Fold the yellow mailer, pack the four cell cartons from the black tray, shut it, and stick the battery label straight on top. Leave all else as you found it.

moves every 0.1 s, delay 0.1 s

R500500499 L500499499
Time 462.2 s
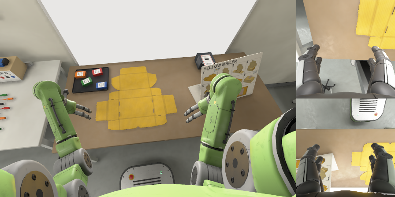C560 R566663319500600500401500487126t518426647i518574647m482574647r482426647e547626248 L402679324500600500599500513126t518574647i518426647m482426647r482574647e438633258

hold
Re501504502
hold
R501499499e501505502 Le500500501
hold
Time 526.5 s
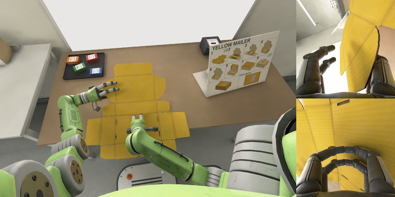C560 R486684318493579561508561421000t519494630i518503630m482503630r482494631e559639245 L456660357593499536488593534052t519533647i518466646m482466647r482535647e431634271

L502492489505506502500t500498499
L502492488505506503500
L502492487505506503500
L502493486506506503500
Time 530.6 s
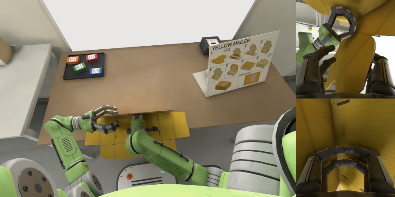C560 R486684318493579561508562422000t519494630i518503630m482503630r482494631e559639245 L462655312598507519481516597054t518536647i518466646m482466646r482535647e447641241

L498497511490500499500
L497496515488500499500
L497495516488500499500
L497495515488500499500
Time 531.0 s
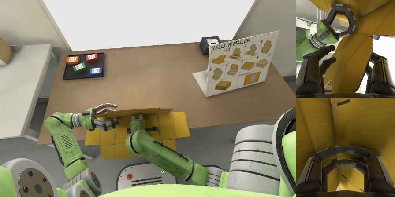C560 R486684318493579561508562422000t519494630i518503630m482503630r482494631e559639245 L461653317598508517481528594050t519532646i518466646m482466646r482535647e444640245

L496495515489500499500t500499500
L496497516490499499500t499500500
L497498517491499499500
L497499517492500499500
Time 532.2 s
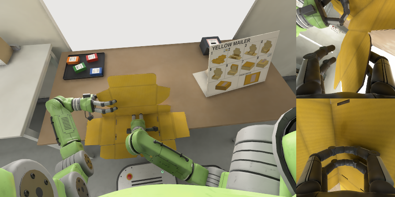C560 R486684318493579561508561421000t519494630i518503630m482503630r482494631e559639245 L459651332598509515482555582053t518535646i518466646m482466647r482535647e437638258

L499500501499500500500
L498502505497499499500t501499500
L498503510495499499500
L498504513494499498500
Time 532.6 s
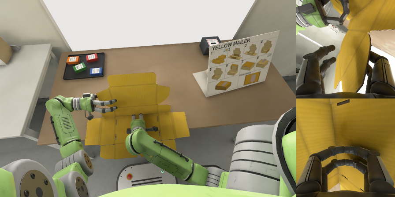C560 R486684318493579561508561421000t519494630i518503630m482503630r482494631e559639245 L458652334598509515482558579053t519534646i518466646m482466646r482535647e436637259

L498504513494499498500t500499500
L498505513493499498500
L498504511494499499500
L498502507496499499500
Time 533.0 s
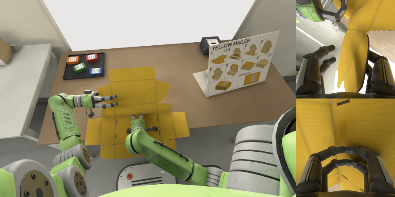C560 R486684318493579561508561421000t519494630i518503630m482503630r482494631e559639245 L458653339599508515483565574052t519534647i518466646m482466646r482535647e434636263

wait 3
Lt499499500
hold
L498501501
hold
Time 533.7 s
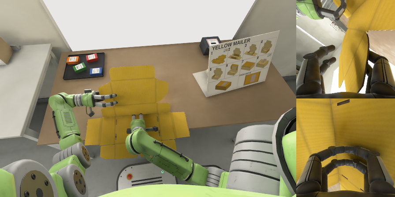C560 R486684318493579561508561421000t519494630i518503630m482503630r482494631e559639245 L458653340598507516483567573052t518534647i518466646m482466647r482535647e434636264

hold
hold
L499503505497499499500
L498505509495498498500t501500500
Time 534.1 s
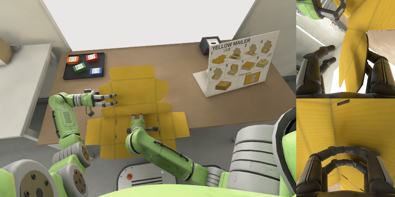C560 R486684318493579561508561421000t519494630i518503630m482503630r482494631e559639245 L457654340598507516483567572052t518534647i518466646m482466647r482535647e433635265

L497506511493497497500
L497505512493497497500
L497505512493497497500
L497506512493497497500
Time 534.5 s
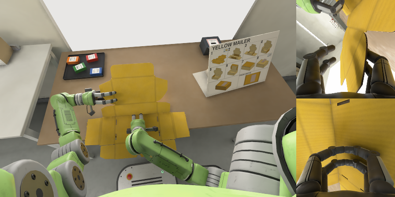C560 R486684318493579561508561421000t519494630i518503630m482503630r482494631e559639245 L456655344598505519484573566052t519534647i518466646m482466647r482535647e432635268

L498506512493497497500
L498505511494497498500
L498503507496498499500
hold
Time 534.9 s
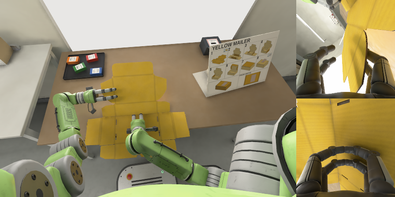C560 R486684318493579561508561421000t519494630i518503630m482503630r482494631e559639245 L456658349598503522485580558052t519534647i518466646m482466646r482535647e430633272

hold
hold
L491502503498497500500
L483504506496494500500
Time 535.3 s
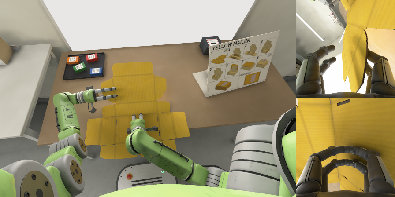C560 R486684318493579561508561421000t519494630i518503630m482503630r482494631e559639245 L455658350597503523484581557052t519534647i518466646m482466646r482535647e430633272

L480505507496492500500
L480505507496493500500
L478504506495494501500
L476503506495496501500
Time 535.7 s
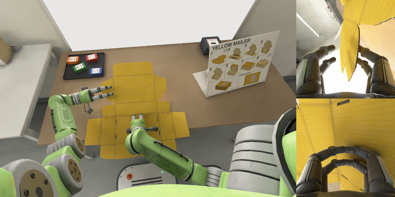C560 R486684318493579561508561421000t519494630i518503630m482503630r482494631e559639245 L448660353595504531480584550052t519534647i518466646m482466647r482535647e427632272

L475503505495497502500
L474503504496497502500
L474503503495497502500
L476502503495497501500
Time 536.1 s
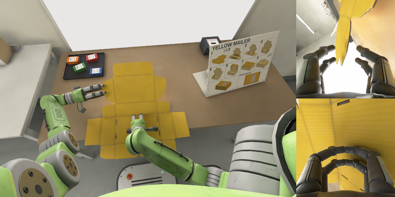C560 R486684318493579561508561421000t519494630i518503630m482503630r482494631e559639245 L438661355593509536475587543052t519534647i518466646m482466647r482535647e422630274

L485501502
L494501501
hold
hold
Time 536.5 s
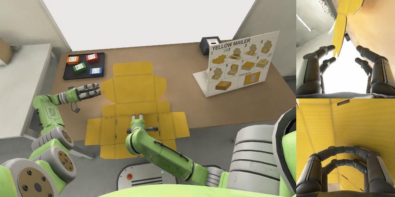C560 R486684318493579561508561421000t519494630i518503630m482503630r482494631e559639245 L431661356592511538473588539052t519534647i518466646m482466646r482535647e418627276

hold
hold
hold
L501501500
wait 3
R502505498 L499499501493499499500t500499500i500501500m500502500r500498500
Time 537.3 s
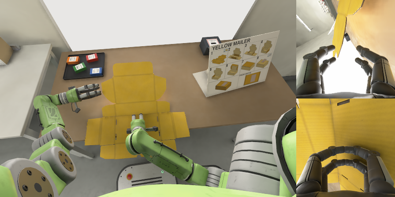C560 R486684318493579561508561421000t519494630i518503630m482503630r482494631e559639245 L431662356592511538473588539052t519534647i518466646m482466647r482535647e418627276

R502496498 L498499501486499497500t500492498i500511498m500511498r500489498
R502488498 L498498501484499496500t500498500i500502500m500502500r500498500
R504482499501500500500t499517486i500474477r500528475 L499496500484499496500t500496500i500504500m500504500r500496500
R518483500496500500500t499512490i500481484m500480483r500521482 L501496499484499496500t500497501i500503501m500502501r500497501
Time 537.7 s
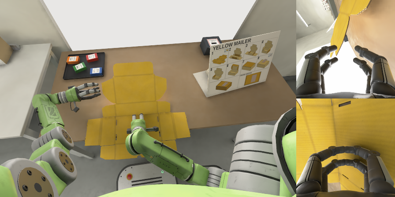C560 R488681317494579561508561421000t519494630i518503630m482504630r482495631e561638244 L431661356592514537477595521043t519530646i518471646m482471646r482529646e419626275

R533487502491500500500t500505497i500493495m500492494r500509494 L501496499484499496500m500504501
R541490503488500500500t500493501i500509501m500508500r500493500 L500497499484499496500t500496500i500504500m500504500r500495500
R541491502487500500500t500498501i500505501m500504500r500497500 L499497499484498496500t500495500i500504500m500505500r500495500
R540491502487500500500t500493501i500509501m500509501r500492500 L499498500484498496500t500495500i500504500m500505500r500495500
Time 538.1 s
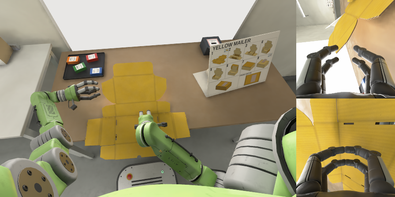C560 R498676318493585552508552415000t518492630i518505630m482506630r482493630e563636239 L430660356592517535482598501036t519526647i518474646m482474647r482526647e418625277

R540490502487501500500t501498500i500504500m500503500r500497500 L499498500484499496500t500495500i500504500m500505500r500495500
R541491503488501499500t501493500i500508500m500508500r500492500 L499498499484499496500t500495500i500504500m500505500r500495500e497498504
R541491503488500499500t500499500i500502500m500502500r500498500 L499498499484499496500t500495500i500504500m500505500r500495500
R541491503487500500500t500494500i500506500m500507500r500493500 L499497500484499496500t500495500i500504500m500505500r500495500
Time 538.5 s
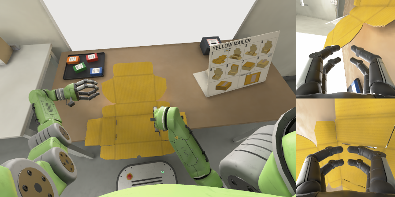C560 R515672318493594535508535407011t519487631i518513630m482513630r482487630e558634233 L430660356593519533488597477024t519519646i518479646m482480647r482520647e417624278

R541492503487500500500t500498500i500502500m500502500r500498500 L500496500484499496500t500495500i500504500m500505500r500495500
R541492504487500499500t500493500i500507500m500507500r500493500 L500497499483499496500t500495500i500504500m500505500r500495500
R539492504487500498500t500490500i500511500m500511500r500490500 L500497500485499497500i500504500m500504500r500496500
R525495502t500485502i500515502m500515502r500485502 L500498500491499498500i500504500m500503500r500497500
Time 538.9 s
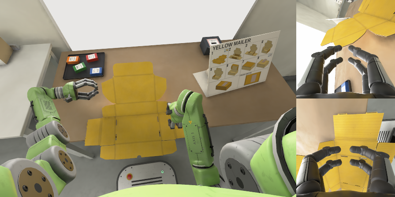C560 R534668319492599515509515402024t519480631i518520631m482520630r482480631e549630239 L429658356593521529495587451012t519512647i518484646m482487647r482513647e416621280

R510498500497501499500t500485508i500518510m500517510r500483510e498505510 Li500504500e499498501
Rt500486513i500515513m500515513r500485513e500512507 Lt500494497i500508497m500509496r500491496e499498500
R502499500499500499500t500493508i500504502m500504502r500496502 L500499499499500500500t500498500i500501500m500502500r500498500
R515497501495500499500t500497503i500503504m500504504r500496504 L500499499494500499500t500497501i500503501m500503501r500497501
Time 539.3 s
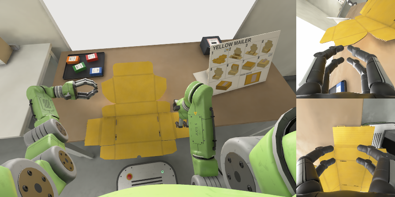C560 R539667319493599510508510401060t519462639i518538640m482538640r482462640e548631241 L429658356593522529497585447005t519510646i518489646m482491646r482509646e416620280

R529495502491500500500t500494504i500508505m500508505r500492505 L500498499489499497500m500502502r500498502
R524495501492500500500m500509507r500491507 L500498499491499498500t500496500i500503500m500504500r500496500
L500499500496500499500i500505500
R502499499t500497501m500501501 Lt500496498i500505498m500507497r500493497
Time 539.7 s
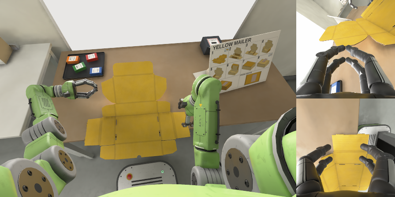C560 R547665320493600500508500400077t519454646i518547646m482547646r482453646e547627247 L429657356594522527500578437000t519506647i518492647m482493647r482507647e415618281

Lt500487493i500520490m500521489r500479489
Rt500499500 Lt500476485i500534477m500535476r500465476
Lt500469478i500542466m500544464r500456464
R501500499 L501498498
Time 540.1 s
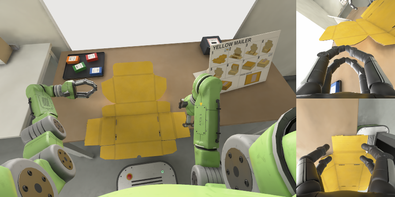C560 R547665320493600500508500400080t519452647i518548646m482547647r482453647e547627247 L429657356594522526500577437000t519503645i518494646m482495646r482504646e415618282

hold
L501498498t499471479
L501499499
hold
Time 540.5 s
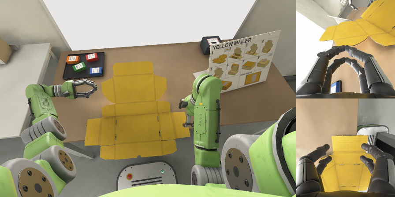C560 R547665320493600500508500400080t519452647i518548646m482547647r482453647e547627247 L429657356594522527500578437000t519503645i518494646m482495646r482504646e415618281

hold
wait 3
R501502499 L500502499
R501509499e500509501 L500509499e499509501
R500518499e500518501 L501517499e500518500
